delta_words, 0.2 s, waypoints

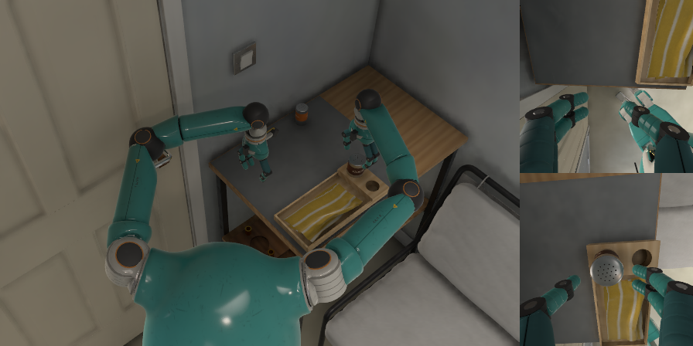R 312 1485 1239, 0 100 0, 63 0 -78, 72, tips 0 -45 145, 12 44 146, -12 44 146. L -5 1445 1144, 0 100 0, 63 0 -78, 49, tips 0 34 146, 12 -33 146, -12 -33 146. Base. Camera 1604, 0 79 62, 100 -1 0

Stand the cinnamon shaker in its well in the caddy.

R up 3 away 1 tipaway 0 open 1t500499500i500501500m500500500 L right 0 open 1t500500500i500500500m500500500
